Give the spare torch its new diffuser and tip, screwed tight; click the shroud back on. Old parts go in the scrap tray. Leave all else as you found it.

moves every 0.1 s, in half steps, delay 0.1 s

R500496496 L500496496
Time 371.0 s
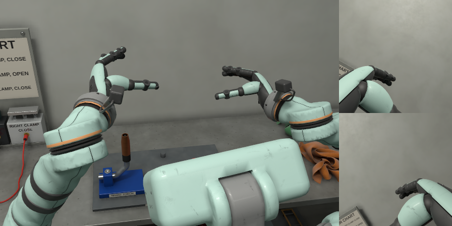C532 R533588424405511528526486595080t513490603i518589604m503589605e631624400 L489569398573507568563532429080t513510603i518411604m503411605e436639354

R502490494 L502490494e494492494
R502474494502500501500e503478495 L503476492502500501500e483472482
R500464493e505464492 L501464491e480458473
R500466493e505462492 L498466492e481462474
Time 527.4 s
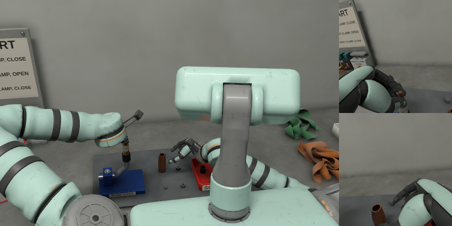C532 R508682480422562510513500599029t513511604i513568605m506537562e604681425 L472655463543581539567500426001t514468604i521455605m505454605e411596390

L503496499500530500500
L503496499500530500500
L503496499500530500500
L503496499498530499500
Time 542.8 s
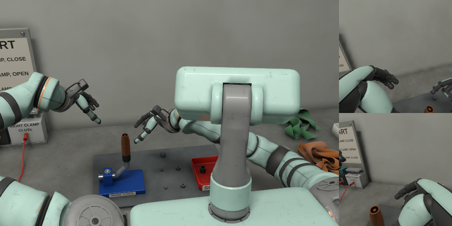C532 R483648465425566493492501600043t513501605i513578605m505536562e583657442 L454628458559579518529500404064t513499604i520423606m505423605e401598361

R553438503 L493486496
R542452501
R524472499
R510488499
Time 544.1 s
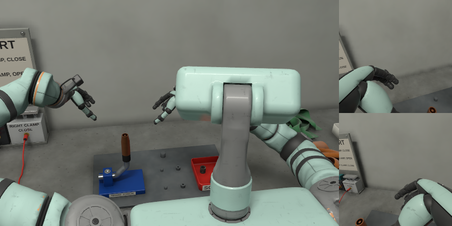C532 R495634466426566493492501600043t513501605i513578605m505536562e591648445 L452626457559579518529500404064t513499604i520423606m505423605e401598360

done
